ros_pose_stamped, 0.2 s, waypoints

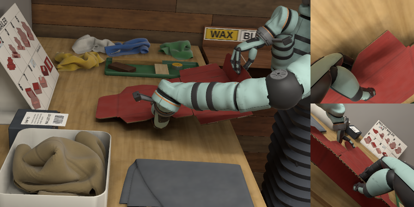R 328 -12 164, 13 15 -98, 99 6 14, 0, tips 13 34 104, 18 43 105, 3 43 105. L 588 95 57, 23 -96 -12, 21 -7 98, 30, tips 13 -17 105, 17 -61 105, 3 -60 105. Base. Camera 615 1386 645, -2 -92 -40, -100 -1 7
right_pose: {position: {x: 0.3283, y: -0.0117, z: 0.1645}, orientation: {x: -0.679, y: -0.727, z: -0.098, w: 0.002}}
right_gripper: {position: 0.0000}
right_thumb: {thumb_x: 0.0134, thumb_y: 0.0336, thumb_z: 0.1041}
right_index: {index_x: 0.0177, index_y: 0.0429, index_z: 0.1053}
right_middle: {middle_x: 0.0035, middle_y: 0.0434, middle_z: 0.1051}
left_pose: {position: {x: 0.5876, y: 0.0952, z: 0.0571}, orientation: {x: 0.733, y: 0.157, z: 0.017, w: 0.662}}
left_gripper: {position: 0.0305}
left_thumb: {thumb_x: 0.0127, thumb_y: -0.0175, thumb_z: 0.1046}
left_index: {index_x: 0.0174, index_y: -0.0612, index_z: 0.1050}
left_middle: {middle_x: 0.0034, middle_y: -0.0599, middle_z: 0.1053}
base: {forward: 0.0000, left: 0.0000, turn_left: 0.000}

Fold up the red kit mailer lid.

right_pose: {position: {x: 0.3281, y: -0.0118, z: 0.1645}, orientation: {x: -0.679, y: -0.727, z: -0.098, w: 0.002}}
right_thumb: {thumb_x: 0.0180, thumb_y: 0.0626, thumb_z: 0.0881}
right_index: {index_x: 0.0156, index_y: 0.0230, index_z: 0.0944}
right_middle: {middle_x: 0.0041, middle_y: 0.0336, middle_z: 0.0995}
left_pose: {position: {x: 0.5872, y: 0.0954, z: 0.0567}, orientation: {x: 0.733, y: 0.157, z: 0.017, w: 0.662}}
left_gripper: {position: 0.0226}
left_thumb: {thumb_x: 0.0127, thumb_y: -0.0220, thumb_z: 0.1046}
left_index: {index_x: 0.0174, index_y: -0.0572, index_z: 0.1050}
left_middle: {middle_x: 0.0034, middle_y: -0.0549, middle_z: 0.1053}
base: {forward: -0.0001, left: 0.0001, turn_left: 0.000}
